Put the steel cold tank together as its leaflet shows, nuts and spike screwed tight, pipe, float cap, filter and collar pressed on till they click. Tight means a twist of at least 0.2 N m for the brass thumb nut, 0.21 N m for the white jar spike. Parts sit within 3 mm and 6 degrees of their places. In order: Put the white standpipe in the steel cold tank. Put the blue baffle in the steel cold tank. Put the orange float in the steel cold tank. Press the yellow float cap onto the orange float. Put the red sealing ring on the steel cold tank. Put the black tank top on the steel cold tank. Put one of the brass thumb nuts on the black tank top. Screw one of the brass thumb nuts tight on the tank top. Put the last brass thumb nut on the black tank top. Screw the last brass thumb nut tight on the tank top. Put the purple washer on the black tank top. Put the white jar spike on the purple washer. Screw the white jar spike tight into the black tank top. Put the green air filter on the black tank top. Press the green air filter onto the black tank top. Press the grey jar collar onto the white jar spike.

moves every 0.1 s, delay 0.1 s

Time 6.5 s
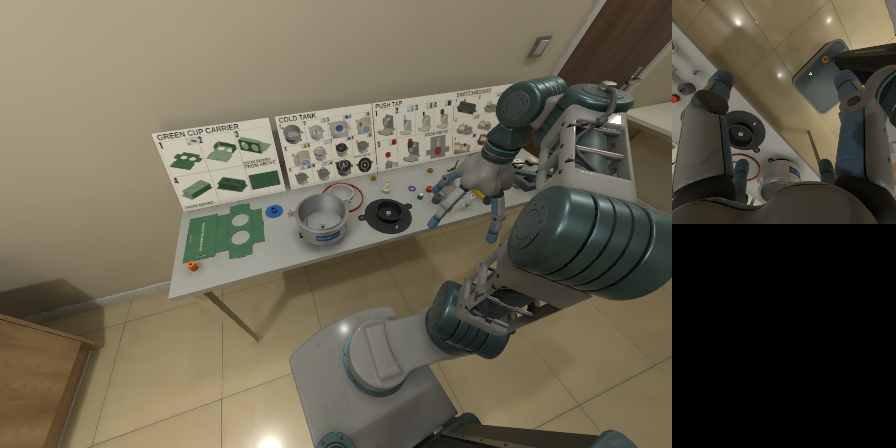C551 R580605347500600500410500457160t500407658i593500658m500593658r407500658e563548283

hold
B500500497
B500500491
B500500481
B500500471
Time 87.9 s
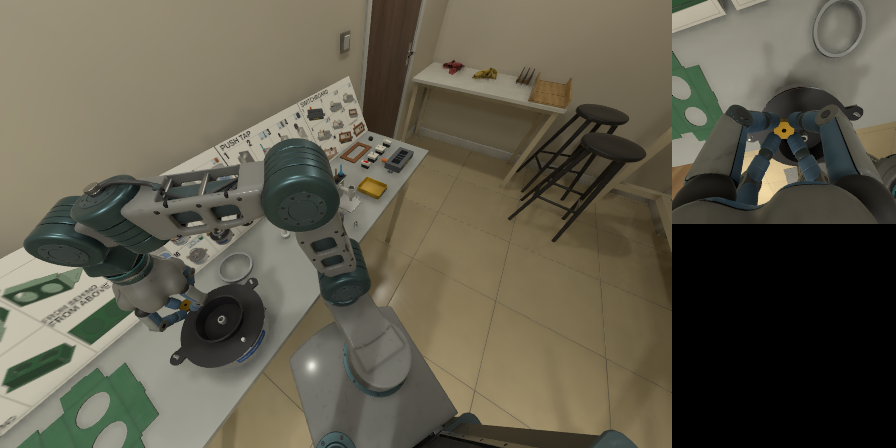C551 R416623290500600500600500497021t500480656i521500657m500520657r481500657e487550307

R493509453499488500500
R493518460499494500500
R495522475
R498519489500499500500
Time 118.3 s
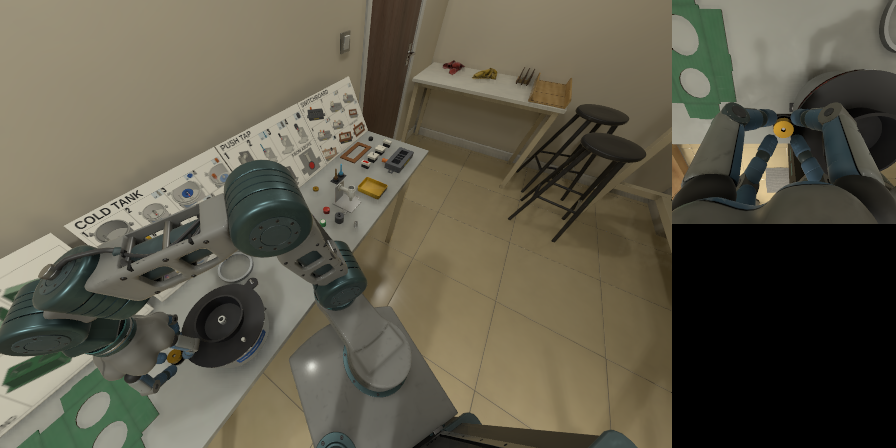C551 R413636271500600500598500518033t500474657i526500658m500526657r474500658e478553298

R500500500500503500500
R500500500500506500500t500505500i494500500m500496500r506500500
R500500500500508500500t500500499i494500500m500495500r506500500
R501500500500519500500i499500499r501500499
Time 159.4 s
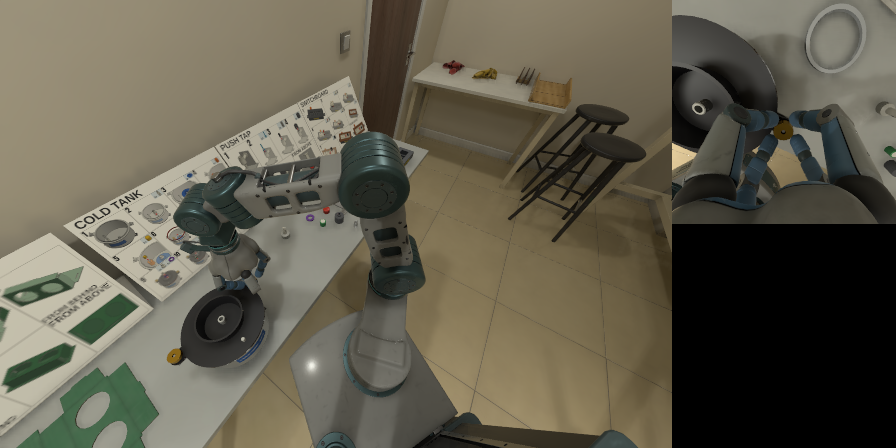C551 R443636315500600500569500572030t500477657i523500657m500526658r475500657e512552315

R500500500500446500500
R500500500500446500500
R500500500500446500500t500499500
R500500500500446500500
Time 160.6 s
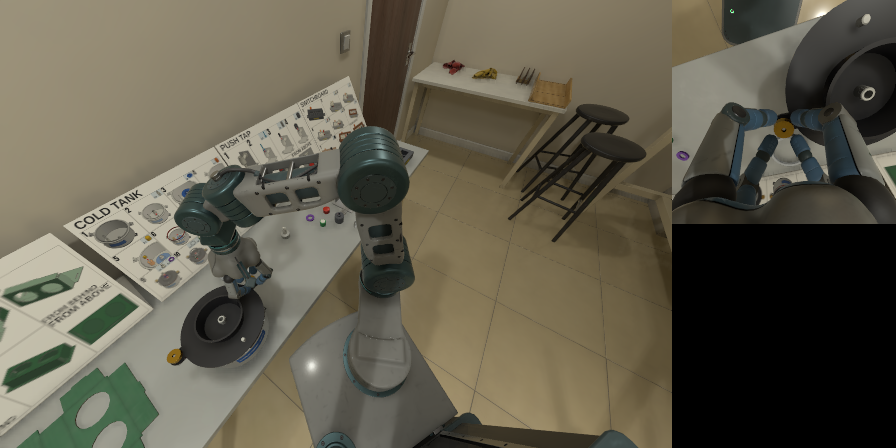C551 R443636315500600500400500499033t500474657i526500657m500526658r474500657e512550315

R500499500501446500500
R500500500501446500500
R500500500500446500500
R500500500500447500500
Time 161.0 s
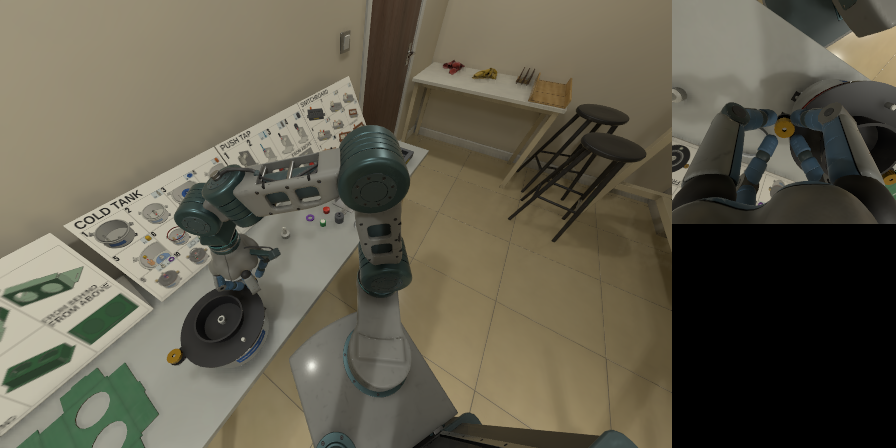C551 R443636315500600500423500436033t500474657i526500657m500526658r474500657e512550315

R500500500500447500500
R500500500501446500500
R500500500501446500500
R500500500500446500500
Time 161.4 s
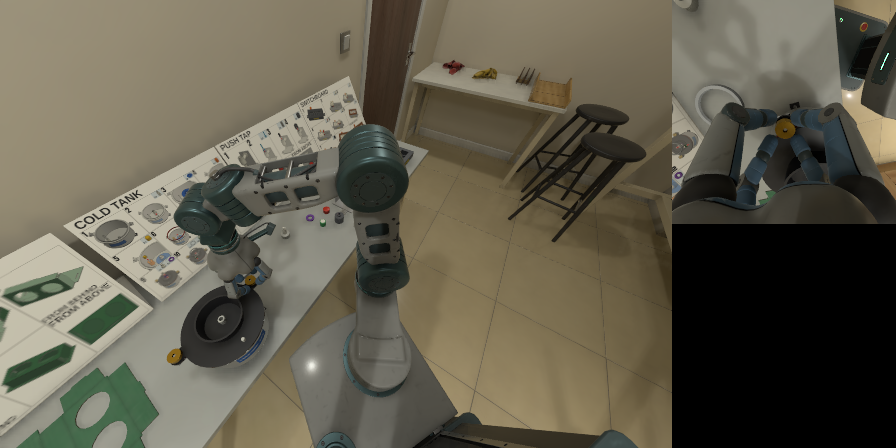C551 R443636315500600500490500401033t500474657i526500657m500526658r474500657e512550316

R500500500500446500500
R500500500500446500500
R500500500500446500500
R500500500500446500500
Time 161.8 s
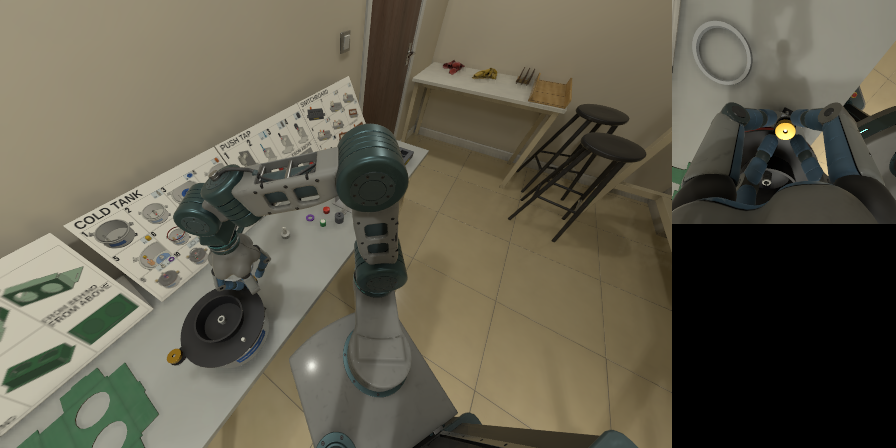C551 R443636315500600500563500422033t500474657i526500657m500526658r474500657e512550316

R500500500500458501500
R500499500500479501500
R500499501500494500500
hold
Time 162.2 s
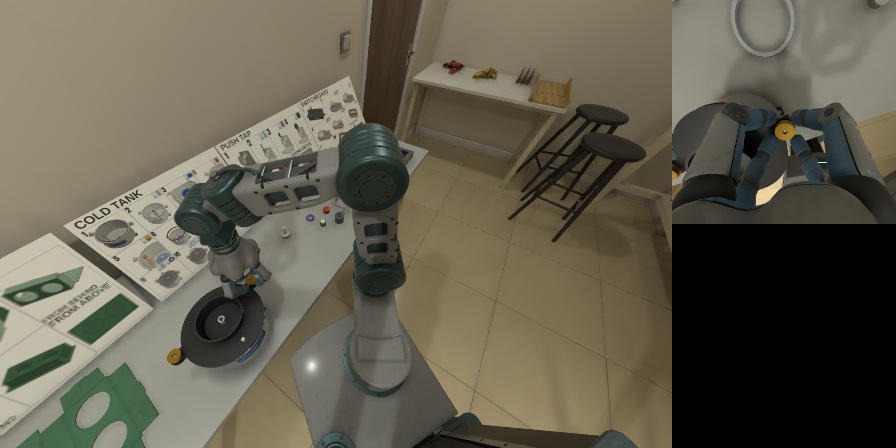C551 R443636315500600500598500478033t500474657i526500657m500526658r474500657e512550316

hold
R501500499500502500500t500505500i496500500m500494500r504500500
R501500499500505500500
R500500500500507500500t500505500i496500500m500494500r504500500
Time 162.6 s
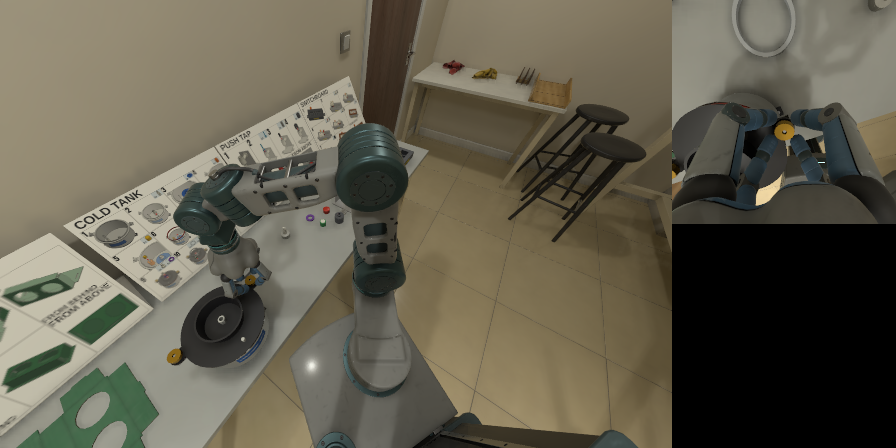C551 R443636315500600500598500478032t500475657i525500657m500526658r475500657e511550316

R500499500500512500500t500505500i495500500m500499499r504500500
R499500500500529500500t500505500r500500501
R499500500500546500500t500500499i498500500e501504498
R500500500500555500500t500505497i493500496m500488495r508500496
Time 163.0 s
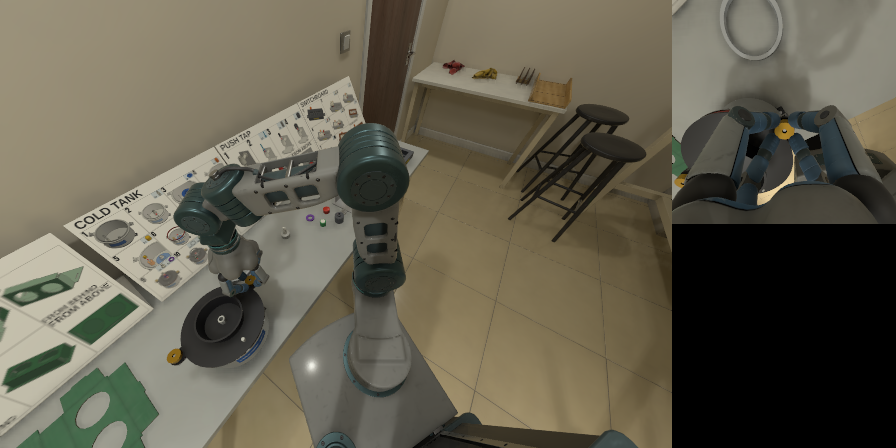C551 R443636315500600500590500457024t500480658i521500658m500523658r478500658e512550316

R501500500500558500500t500509495i484500492m500479491r516500492
R499500499500558500500t500514493i479500488m500474487r522500488
R499500499500558500500m500476488r520500489
R499500499500558500500t500512494r519500490
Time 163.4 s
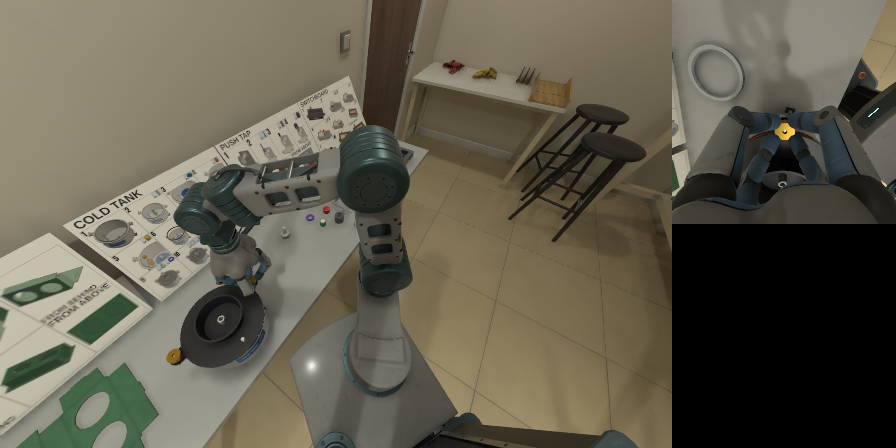C551 R443636315500600500540500408021t500481657i520500657m500522658r480500657e512550315

R499500499500557500500
R499499499500557500500i479501489
R498499500500558501500i479501489
R498499500500558501500
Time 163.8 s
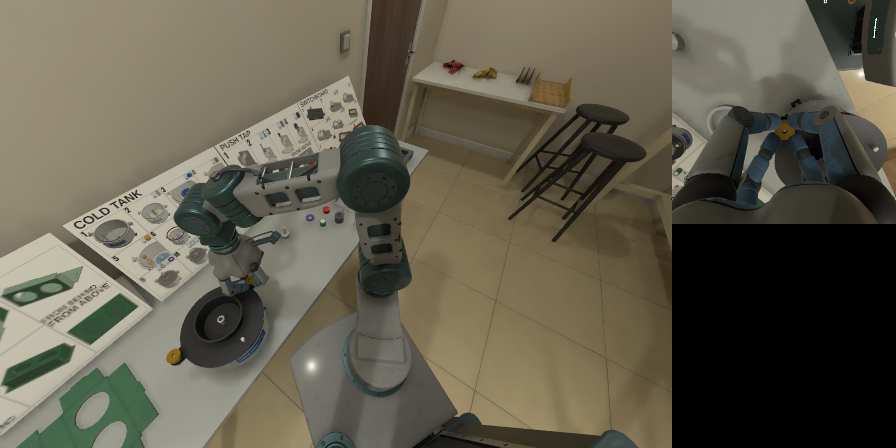C551 R443636315500600500450500413020t500482657i520500657m500521657r480500657e512550315

R498499500500558500500
R497499501500558500500
R497499501500558501500e500503498
R498499501500558501500
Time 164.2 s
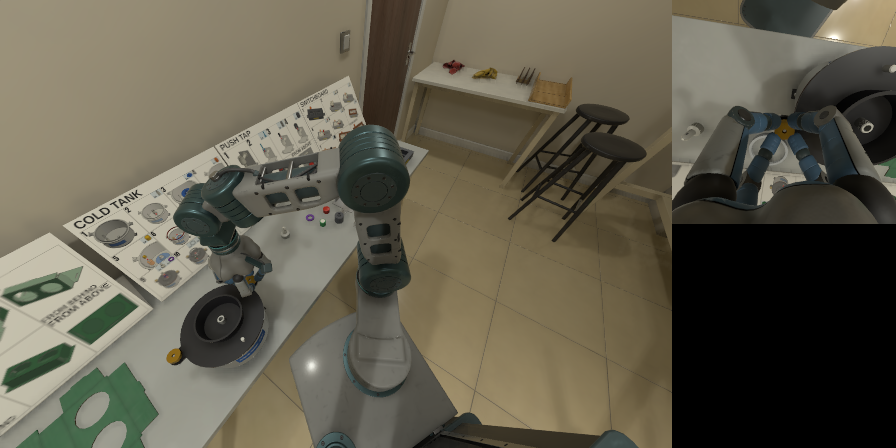C551 R443636315501600500402501479020t500481657i520500657m500521657r480500657e512550315

R498499501500558501500i479501488m501479489
R498500501500558500500
R498499501500558501500
R499499501500558501500
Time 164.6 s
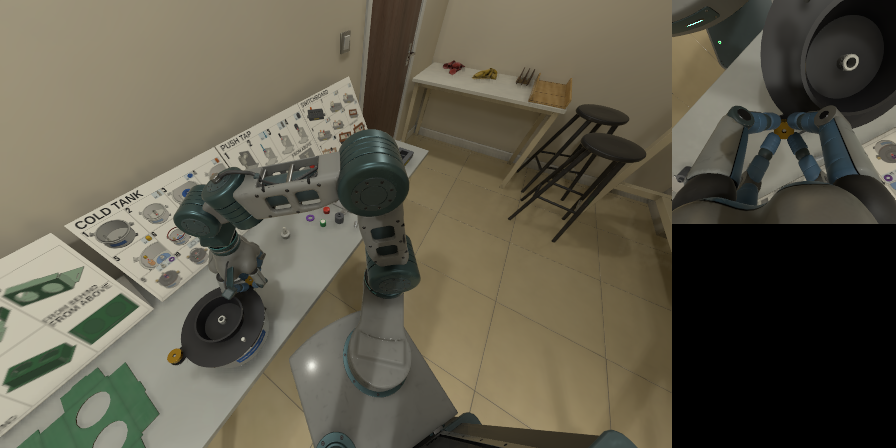C551 R443636315501600500418500558020t500481657i519500657m500520657r480500657e512551315

R499499501500558501500
R499499502500558501500
R499499502500555501500
R499499501500536500500
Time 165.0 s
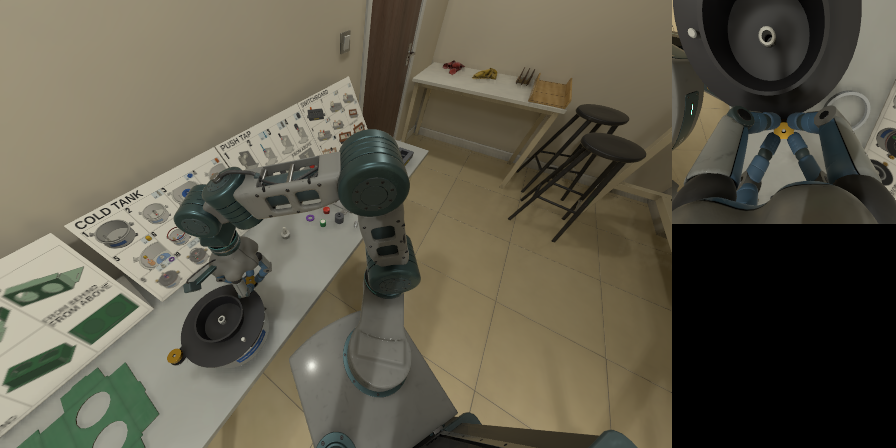C551 R443636315500600500487500599020t500480657i519500657m500520657r480500657e512551315

R499499501500515500500
Rt500514493i482500490m501480490
hold
hold
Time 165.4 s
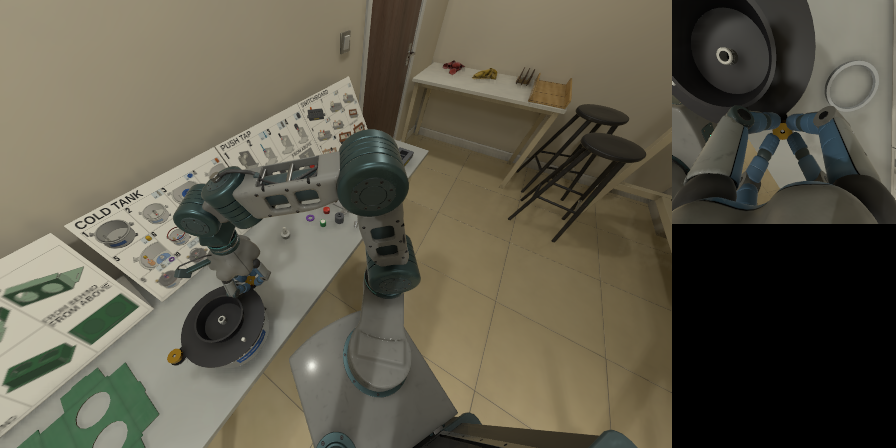C551 R442636315500600500518500598020t500480657i518500656m500520657r478500658e512551315

R501500501500522500500
R501500501500540500500e502504498
R501500500500532500500
hold
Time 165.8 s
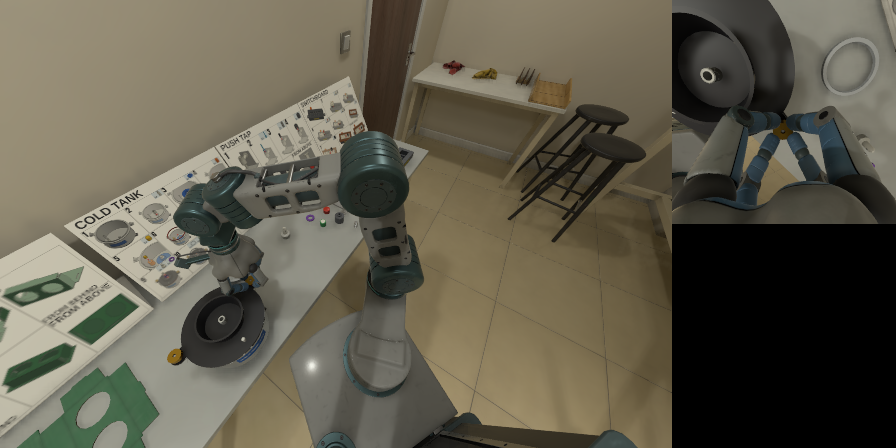C551 R443636315500600500549500587020t500480657i517500656m500520657r478500657e512552315

R500500501500503500500
hold
Ri484500491m499480489r522499489
R500500500500513500500t500515493i483500491m499479489r523499488
R500500501500533500500m499478489r523499488
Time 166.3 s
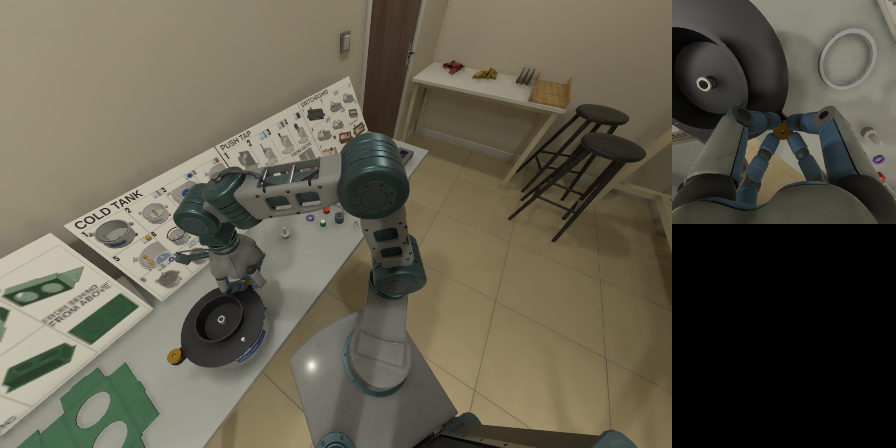C551 R443636315500600500553500585020t500481657i517500656m500520657r478500658e512552314

R501500500500537500500m499478489r524499488
R501500500500522500500m499477488r524499487
Rm498477487r525499487
Rm498477487r524499487
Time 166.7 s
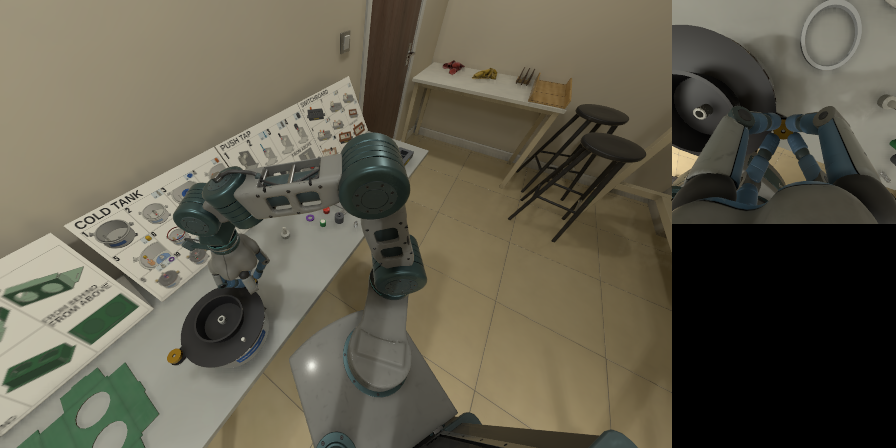C551 R442636315500600500581500558020t500481657i516500655m500520658r478500658e512552314

Rm498477487r524499487
R500500500t500511495i488500494m498482491r518499491
R500491500t500504498i496500498m499494497r506500497
R500481500t500499500i501500500m500501500r499500500
R500477500t500494501i507500501m500507501r493500501
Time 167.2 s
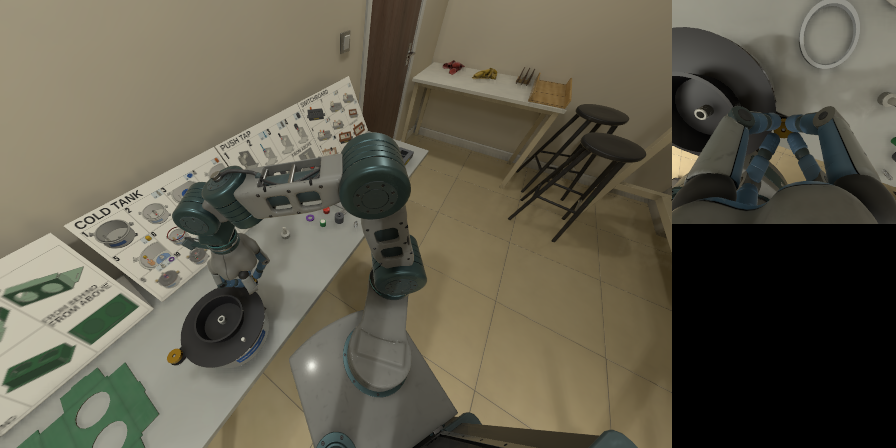C551 R443634315500600500582500558014t500484656i513500654m500517656r482500656e513552314

R500479499t500486502i515500503m500516502r486500502
R500488499t500488501i514500503m500512501
R499496500
hold
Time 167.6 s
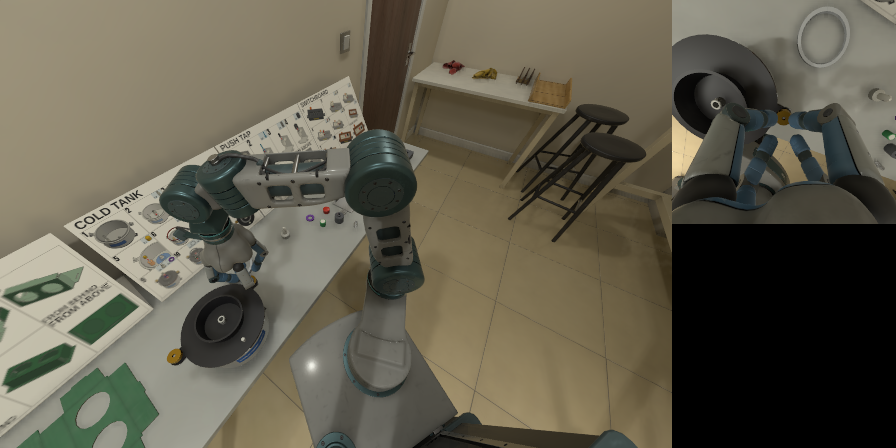C551 R443626315500600500582500557035t500473657i524500656m500527657r472500657e514551315

R500500500i503500501
hold
Rt500497501i506500502m500503501r495500502
Rt500482505i521500505m500518505r476500505
Rt500464505i555500503m500541505r443500502
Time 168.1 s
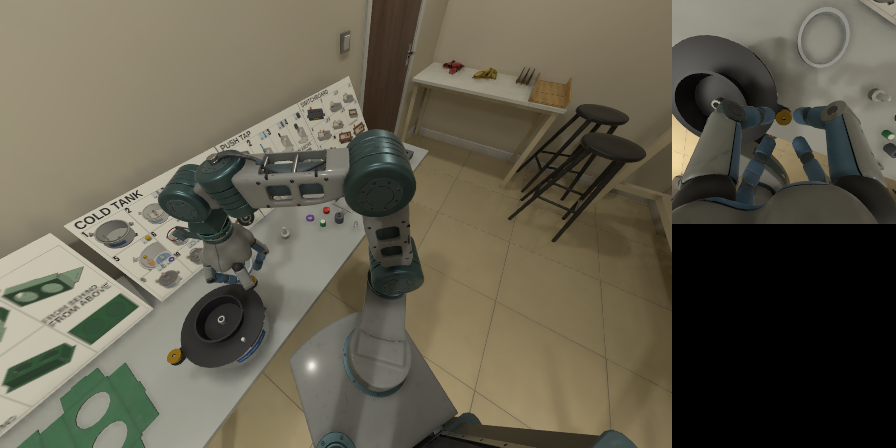C551 R443626315500600500582500557042t500469657i530500658m500531658r469500657e514551314

Rt500450501i575500489m500553500r421500486
Rt500455496i567500482m500547495r436500482
Rt500471495m500530494
Ri520500488r484500490
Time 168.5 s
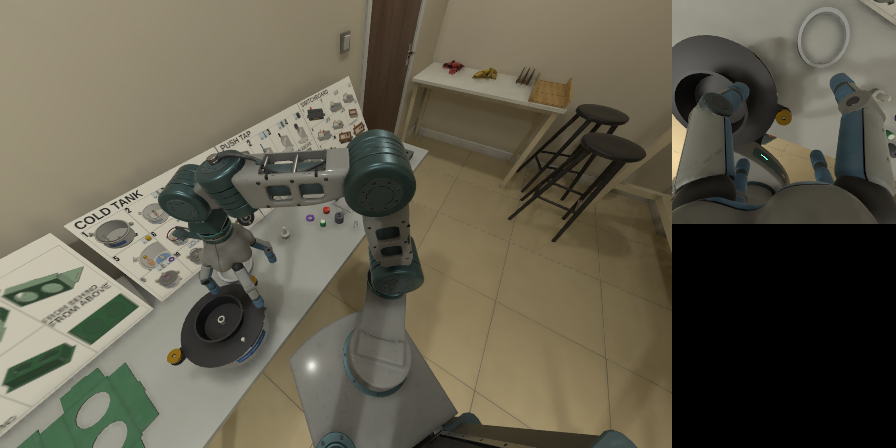C551 R443626315500600500582500557140t500420661i598500655m500579661r398500653e514551314

Ri513500490r491500493
Ri509500492r493500495
R500493501t500511500m500488500r492500494
R501481504i503500497m500488500
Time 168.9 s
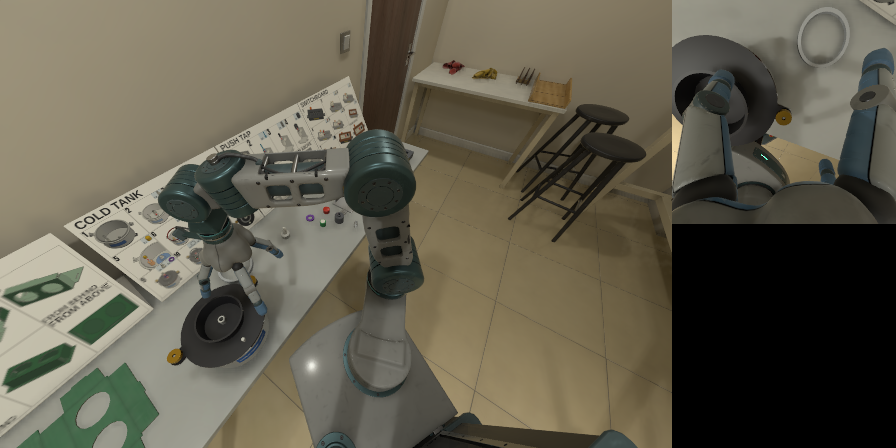C551 R443626315500600500582500557160t500407658i619500642m500593658r382500643e514551314

R505474514t500510499m500489499
R511473529500498500500t500509499m500490499
R517481542500496500500t500510500m500489500
R520494549500495500500t500511500m500488500
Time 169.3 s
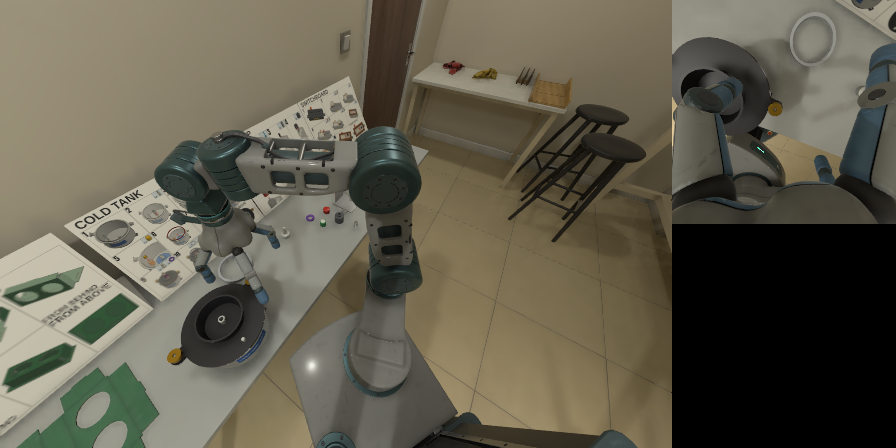C551 R445617321499600500581500558140t500420658i624500638m500580657r376500638e517550316

R521506551500494499500t500512500m500488500
R520514551500493499500t500511500m500488500
R519519550500492500500t500511500m500488500
R519520548501493500500t500511500m500488500
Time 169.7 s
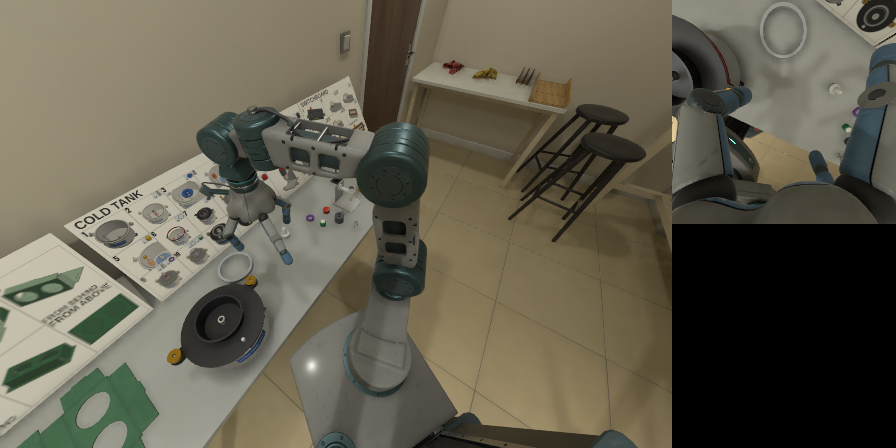C551 R453618342500600499576500566112t500435658i624500638m500566657r376500638e521551319

R519521547501493500500t500511500m500488500
R518522548501493500500t500512500m500488500
R518524549501493500500t500512494m500488495
R518526549501493500500t500512484m500488486
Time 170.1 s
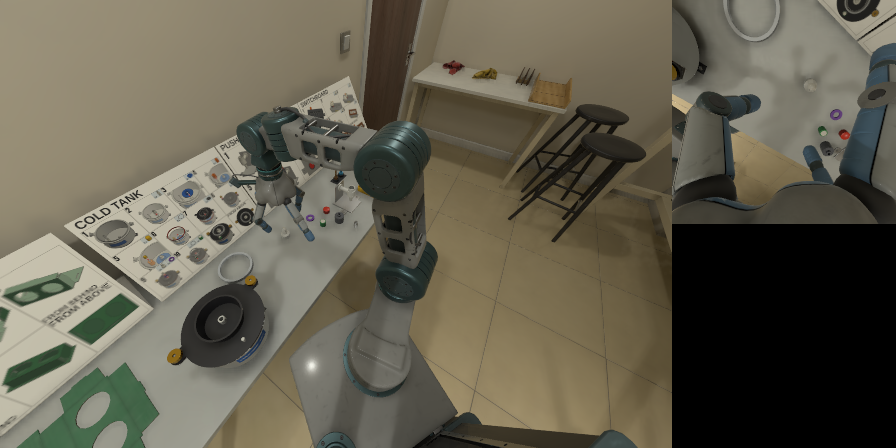C551 R461627362500600499568500573085t500448658i624500638m500552658r376500638e521552324

R518527548501492500500t500511477m500489480e496514523
R517528547501492500500t500512476m500487474
R515532542501493501500t500503498i499500501m500496498r501500501
R511537538501494501500t500505498i497500503m500490494r503500503
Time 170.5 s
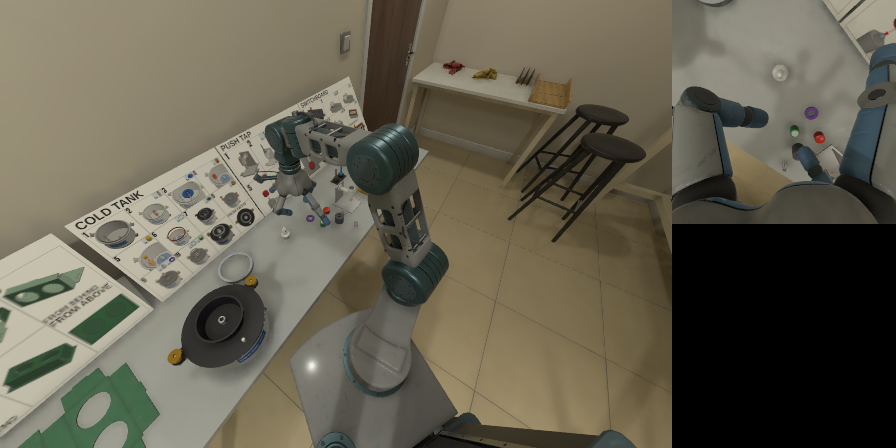C551 R468638382500600499559500581054t500464635i624500638m500537639r376500638e519558334

R509540531501496500500t500499499i500500501m500500499r501500500
R507541523501498500500t500506492i497500503m500492491r502500502
R505538515501499500500t500508491i493500505m500488489r504500504
R503530507t500501496i501500499m500501494r499500499
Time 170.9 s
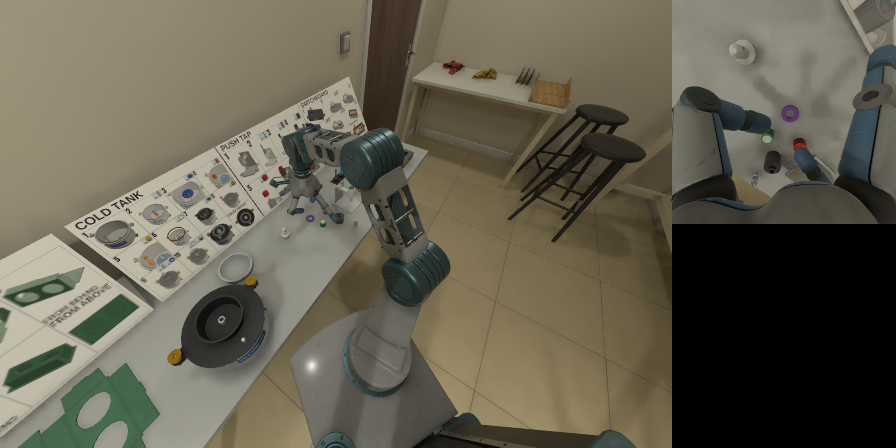C551 R473655396500600499554501584044t500468632i623500639m500531634r377500639e516565344

R501518501t500498499m500504497
R499507499
Rr498500498
Rt500499500
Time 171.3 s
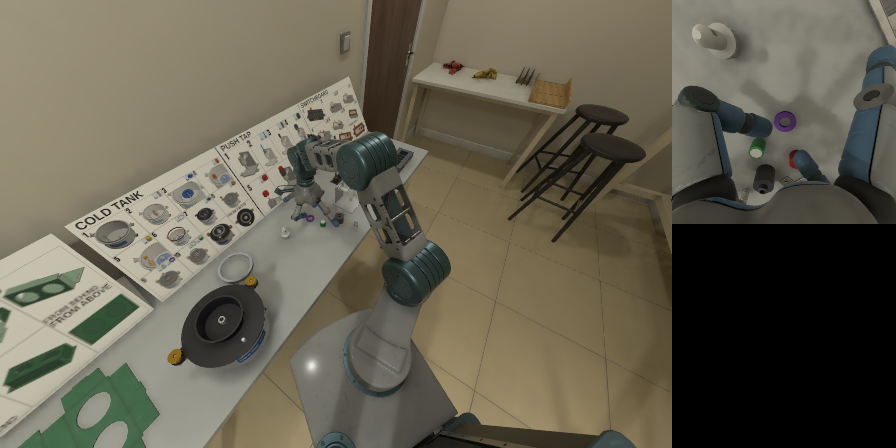C551 R474663397500600500553500585042t500469628i623500639m500530628r377500639e515568347

Ri501500499
R500502500
R500511501
R500521501
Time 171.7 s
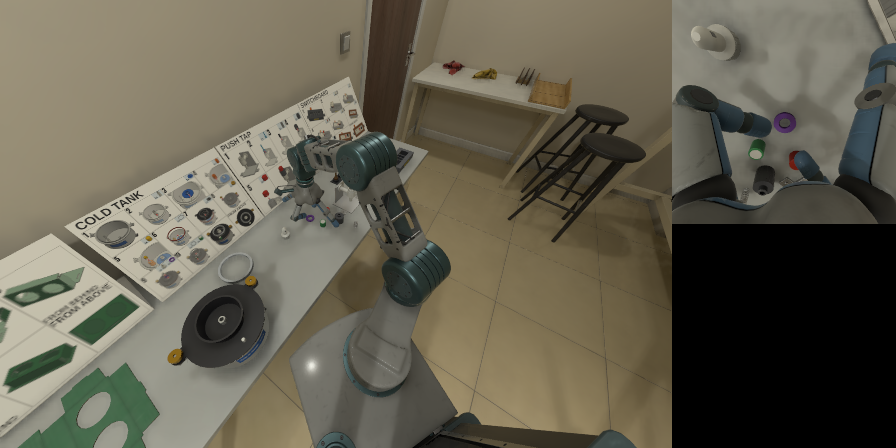C551 R473664398500600500553500585043t500468628i624500638m500531628r376500638e515568347

R500523501
R501521500
R501517500
R501513500
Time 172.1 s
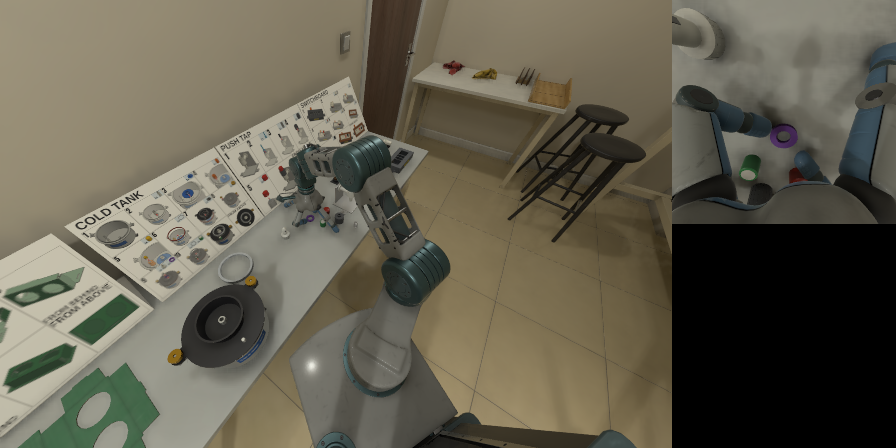C551 R473673398500600500553500585043t500468628i625500637m500531628r375500637e513571349

R501512500
Ri497500503
Rr504500504
Ri495500505
Ri494500506r505500505
Rt500505500i495500505m500495500r504500504
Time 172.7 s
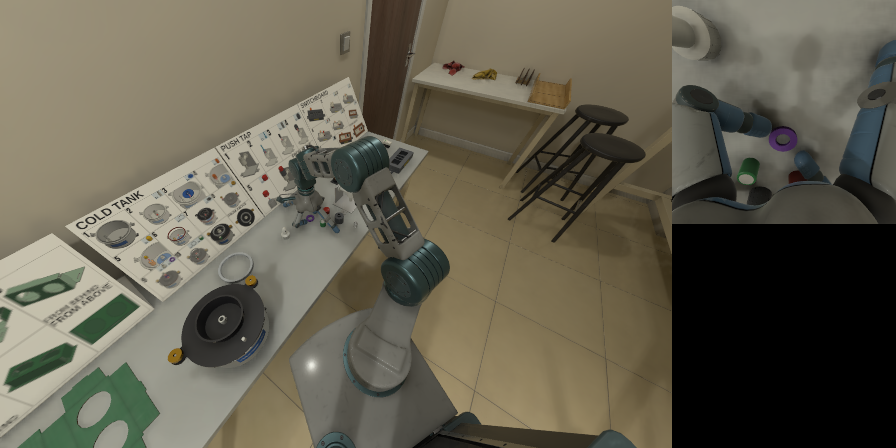C551 R473673399500600500553500585043t500468628i628500634m500531628r372500635e512572350

Ri496500504
Rt500505500m500495500
Rt500505500m500495500r504500503
Rt500505500m500495500
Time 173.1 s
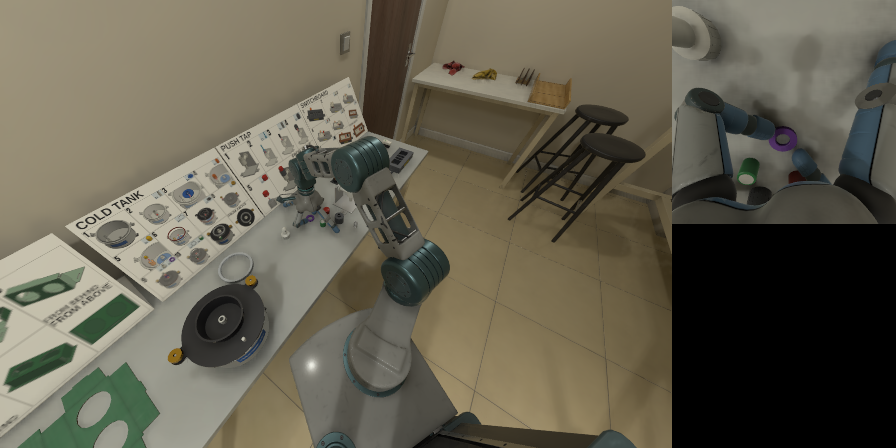C551 R473673399500600500553500585033t500474628i628500634m500526628r372500634e512572350

Rt500506500m500495500r504500504
Rt500506500m500495500
Rt500501500m500495500
Rt500501499m500499499
